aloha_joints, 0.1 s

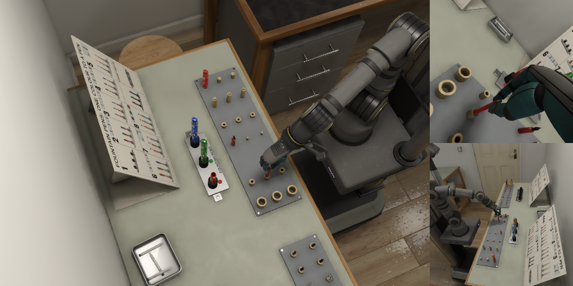R joints -25 -18 -8 130 -22 35 32, 408 85 944, 0 0 -100, 100 0 0, 0, tips 13 32 105, 14 47 106, 6 37 56. Torso joints 434. Base. Camera 776 476 2148, -19 -39 -90, -92 38 3
[-0.439, -0.319, -0.131, 2.261, -0.388, 0.606, 0.558, 0.00, 0.013, 0.032, 0.105, 0.014, 0.047, 0.106, 0.006, 0.037, 0.056, 0.434, 0.000, 0.000, 0.000]

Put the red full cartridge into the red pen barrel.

[-0.452, -0.315, -0.154, 2.182, -0.353, 0.675, 0.503, 0.00, 0.013, 0.038, 0.103, 0.015, 0.041, 0.104, 0.005, 0.037, 0.056, 0.434, 0.000, 0.000, 0.000]
